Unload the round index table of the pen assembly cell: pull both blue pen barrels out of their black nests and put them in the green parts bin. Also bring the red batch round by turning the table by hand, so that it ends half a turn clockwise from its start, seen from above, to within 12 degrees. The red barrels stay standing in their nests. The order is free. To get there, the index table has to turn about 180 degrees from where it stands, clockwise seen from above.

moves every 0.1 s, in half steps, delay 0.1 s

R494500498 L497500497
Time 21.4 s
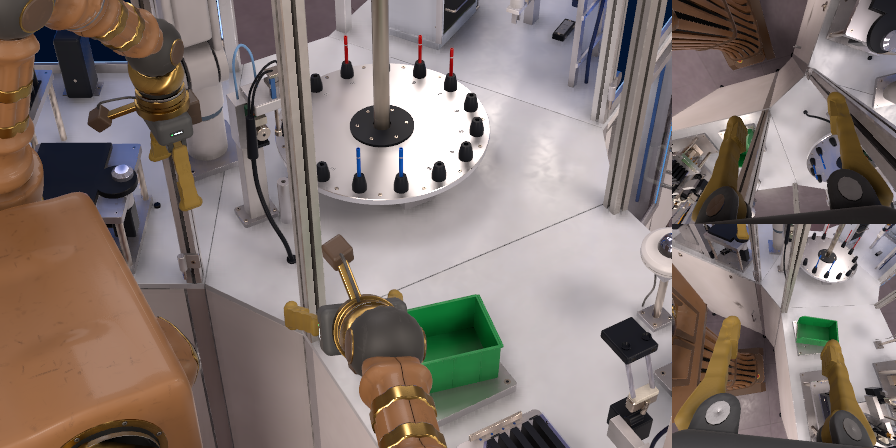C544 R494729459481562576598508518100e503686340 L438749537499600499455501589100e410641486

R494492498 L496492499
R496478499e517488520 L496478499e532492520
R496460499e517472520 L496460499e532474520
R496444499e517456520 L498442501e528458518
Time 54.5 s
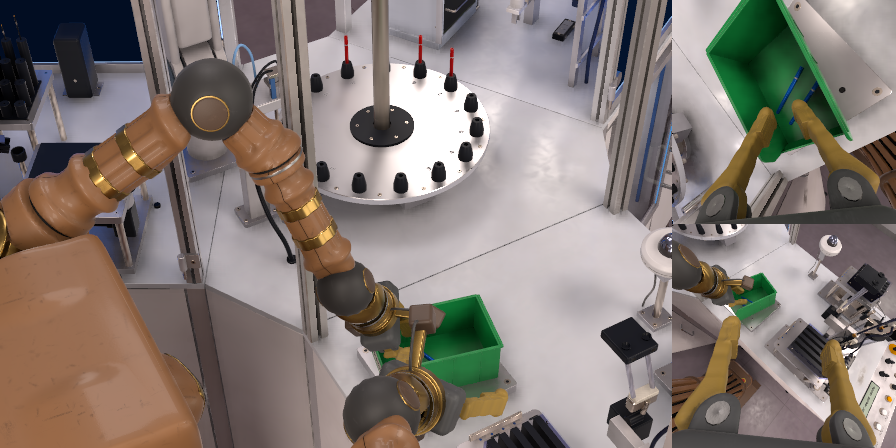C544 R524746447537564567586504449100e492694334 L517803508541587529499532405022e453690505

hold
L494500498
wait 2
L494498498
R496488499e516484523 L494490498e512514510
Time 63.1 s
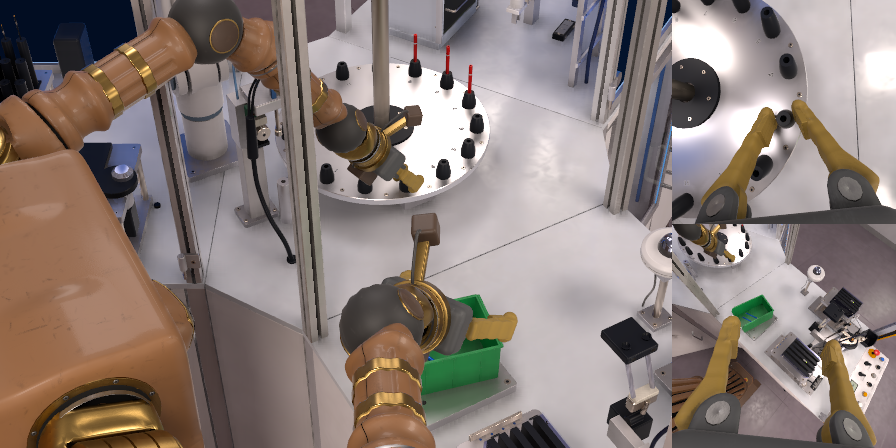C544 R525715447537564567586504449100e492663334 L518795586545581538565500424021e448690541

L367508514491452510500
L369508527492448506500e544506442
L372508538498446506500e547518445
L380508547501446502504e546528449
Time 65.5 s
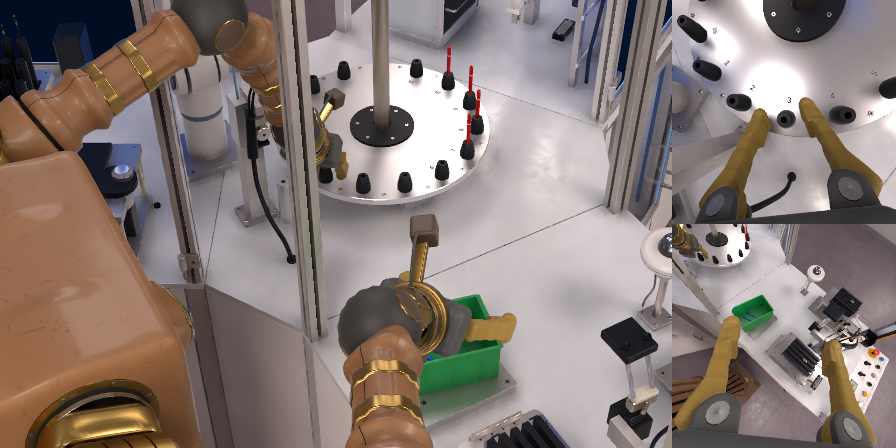C544 R524715447537564567586504449100e492663334 L487792593517583554595500469038e449678535

L546444486512530495500
L580460490512536493500
L599480495513538491500
L606494500514536487500
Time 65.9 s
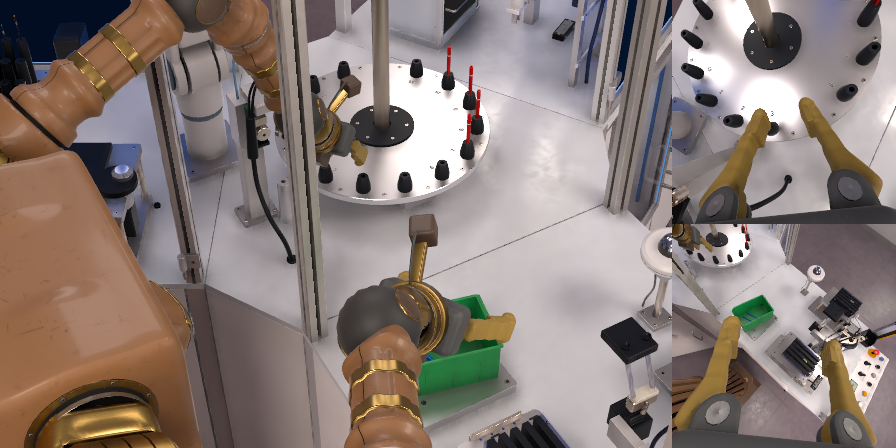C544 R524715446537564567586504449100e492663334 L497784592529579555589499454038e447674536

L608500502515534485500
L608500500515532484500
L608504500516530482500
L597520503517528484500e533620495
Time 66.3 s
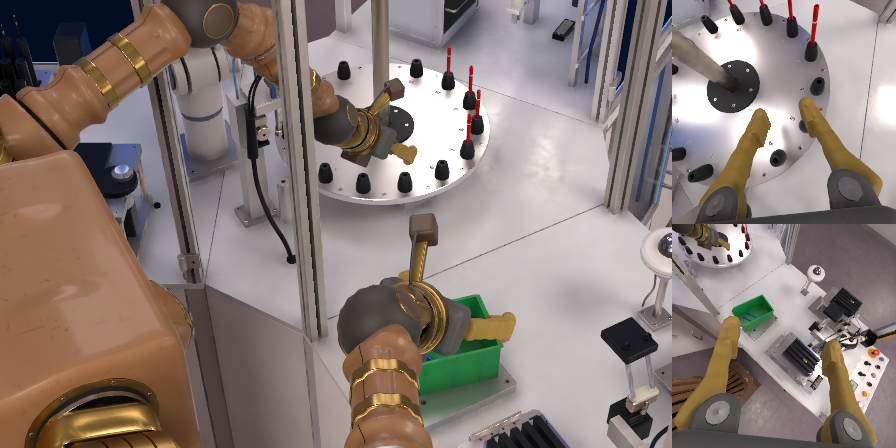C544 R524715447537564567586504449100e492663334 L518784592546571553577497437038e448682539

L575542507517524486500e534638491
Re518490526 L550552508518520489500e524638490
L527552506517516490500
L508536507514510494500
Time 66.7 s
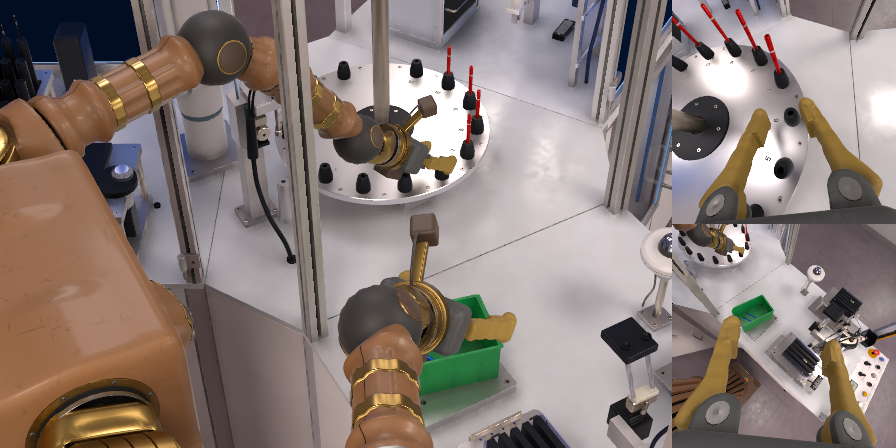C544 R524715447537564567586504449100e492663334 L533792593559561552567499425038e451701540

hold
hold
L485500502500498500475
L483500501500498500500
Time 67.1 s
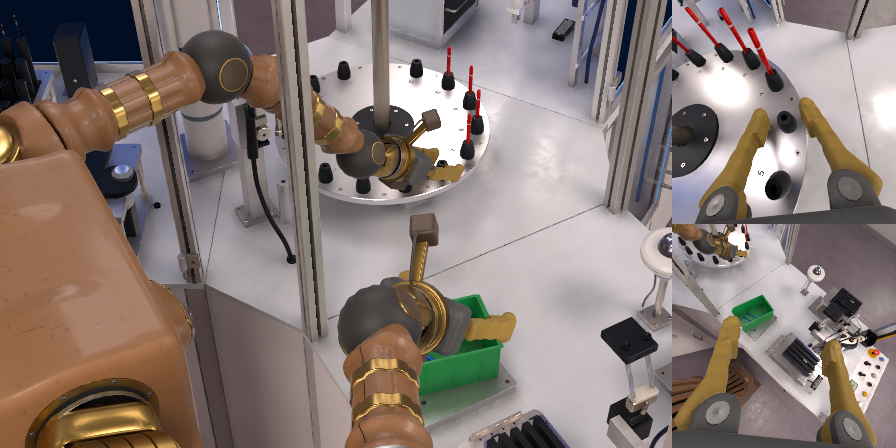C544 R524715447537564567586504449100e492663334 L535795593562558553565500424038e450705541

hold
hold
hold
L469502493496498505492
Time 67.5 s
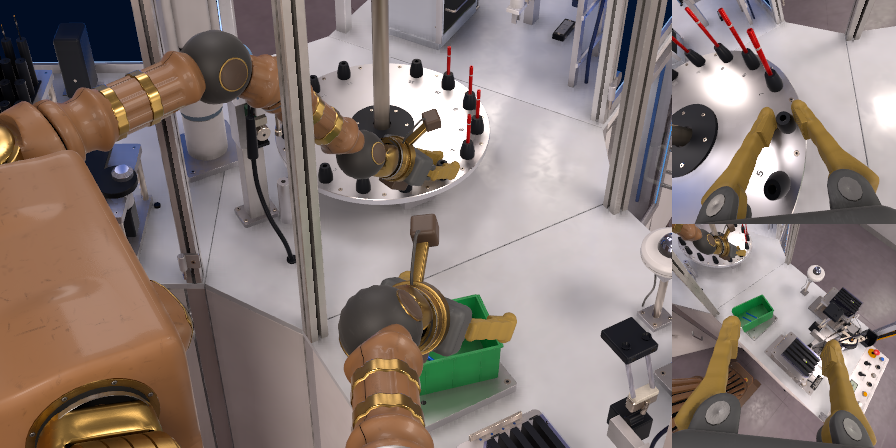C544 R524715447537564567586504449100e492663334 L535795593562558553565500424020e450705541

L453502484493496510500
L431502474487490515500
L411504468487486517500
L396504470484480518500
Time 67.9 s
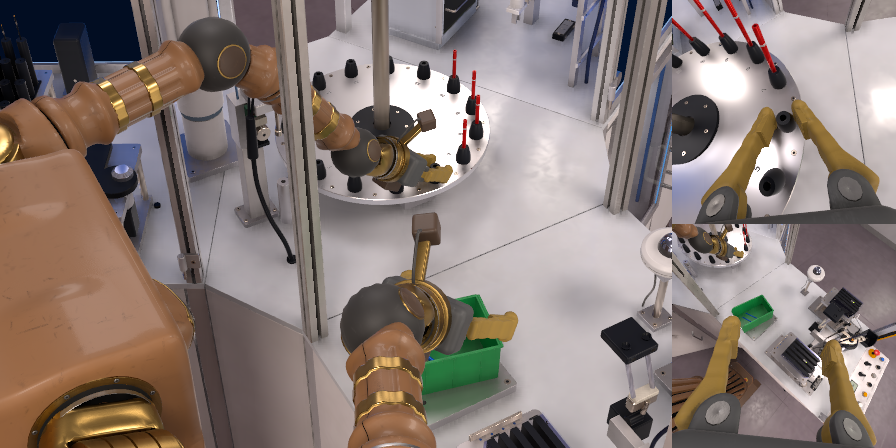C544 R525715447537564567586504449100e492663334 L530795590559563551566500424021e449701542

L384506475481472522500
L377506487479468521500e526466460
L371506498482464518500
L369506512485460515500
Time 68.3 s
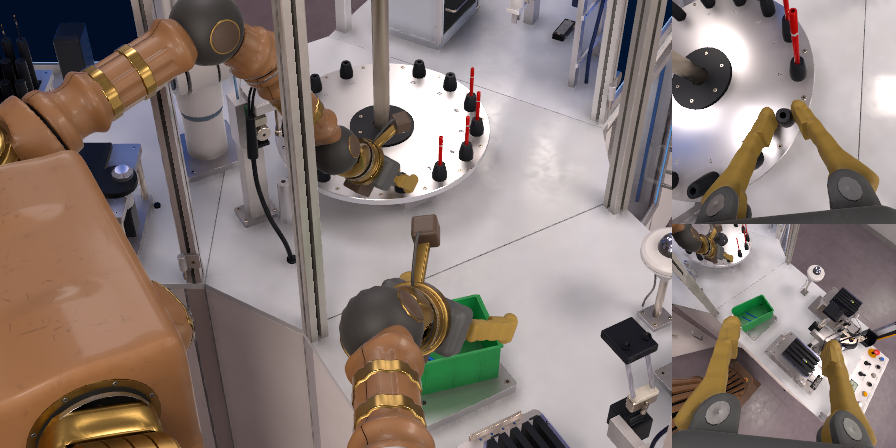C544 R525715447537564567586504449100e492663334 L513795585543575550576499436020e449687540

L370506525488458513500
L376506539491454510504
L382508549493452508500
L395508555498452506500
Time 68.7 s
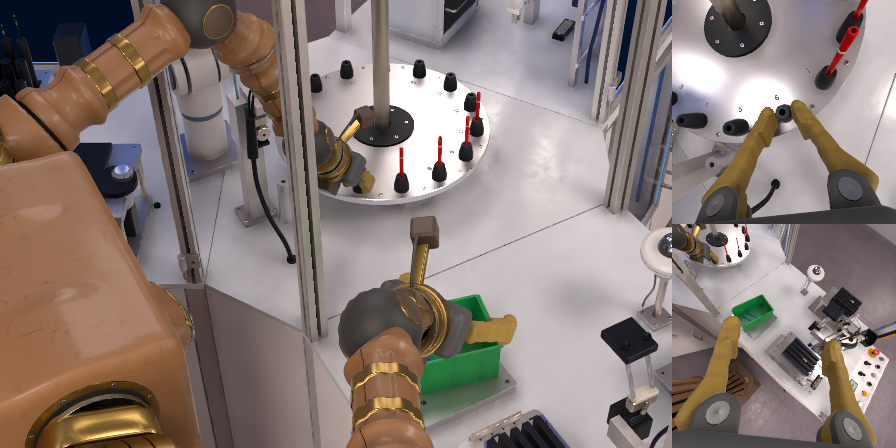C544 R524715446537564567586504449100e492663334 L498795586530580552587499452019e448682539

L407508554503454505500
L431508545505466506500
hold
hold
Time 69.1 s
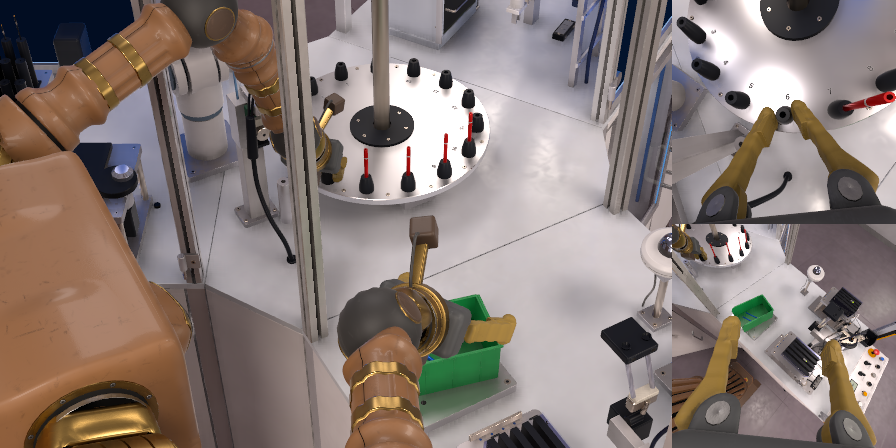C544 R524715446537564567586504449100e492663334 L486795593516582556597499474019e449681537

hold
hold
hold
hold
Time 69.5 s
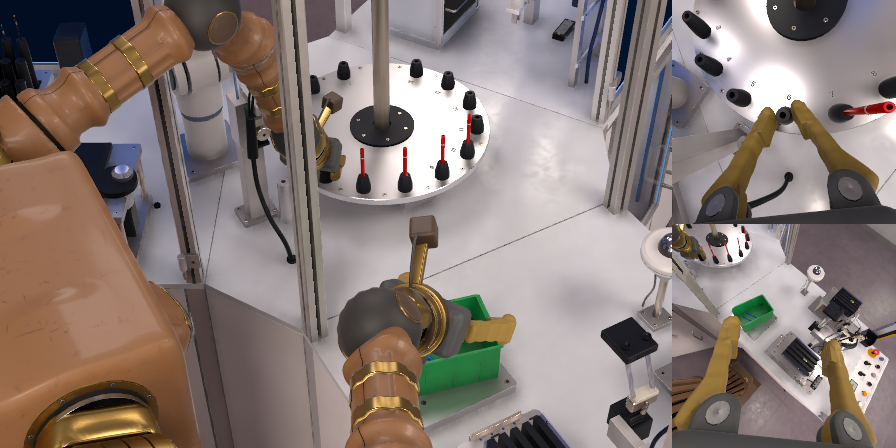C544 R524715446537564567586504449100e492663334 L486795593515582556597500475019e449681537

hold
hold
hold
hold
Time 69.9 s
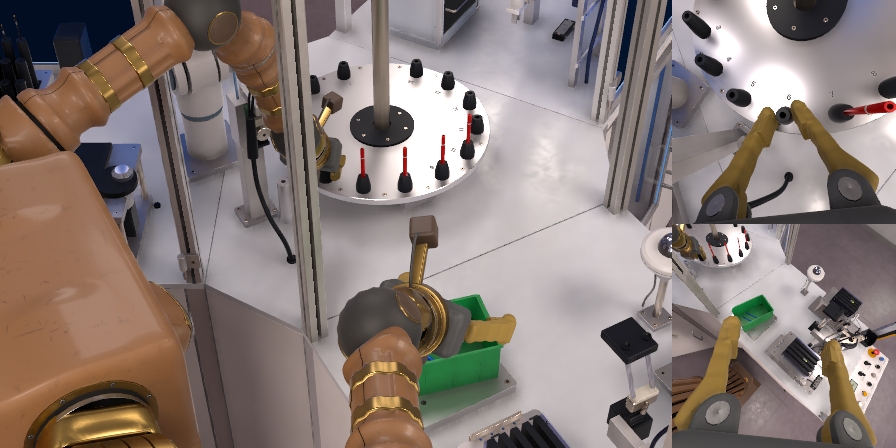C544 R524715446537564567586504449100e492663334 L486795593515582556597500475019e449681537

hold
hold
hold
hold
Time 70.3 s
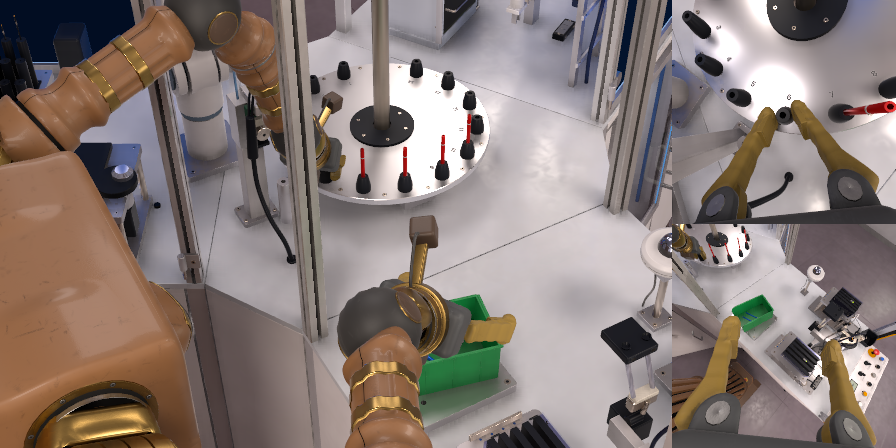C544 R524715446537564567586504449100e492663334 L486795593515582556597500475019e449681537

hold
hold
L481508509502500501516
hold
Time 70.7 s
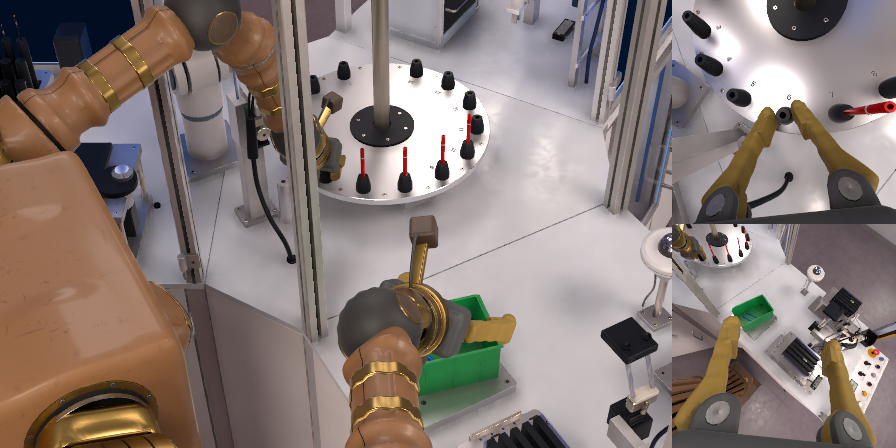C544 R524715446537564567586504449100e492663334 L486795593515582556597500475019e449681537

hold
hold
hold
L481480493504498501500
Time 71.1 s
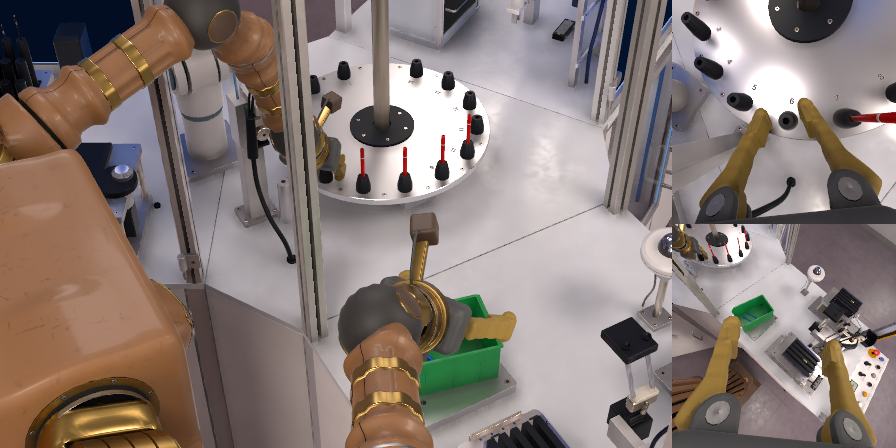C544 R524715447537564567586504449100e492663334 L486796594515581556597500474035e449682538

L481454493504496501500e523490465
L487422488506504500500e517462457
L499396481504518499500e504440457
L520396475505528497500
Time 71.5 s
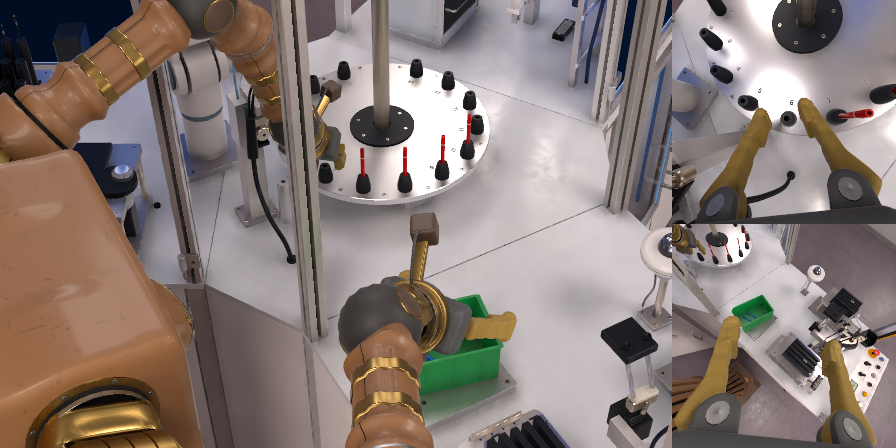C544 R524715447537564567586504449100e492663334 L487784593518579558596499471035e447672534

L541410472504532495500
L565444471502530492500
L584472468503528488500
L595502467506526487500
